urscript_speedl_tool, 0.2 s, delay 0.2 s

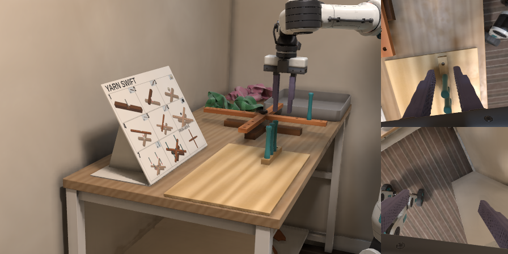R 953 126 2110, 0 100 0, 86 0 51, 128. L 302 358 1628, 0 100 1, 92 1 -39, 34. Base. Camera 512, 1 25 97, 100 -2 0

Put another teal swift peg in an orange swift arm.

speedl(in_tool([0.000, 0.000, 0.000, 0.00, 0.00, 0.00]), a=5) # right
rq_move(0) # right
speedl(in_tool([-0.066, -0.004, 0.024, 0.01, 0.02, 0.01]), a=5) # left
rq_move(183) # left
set_base([0.000, 0.000, 0.00])
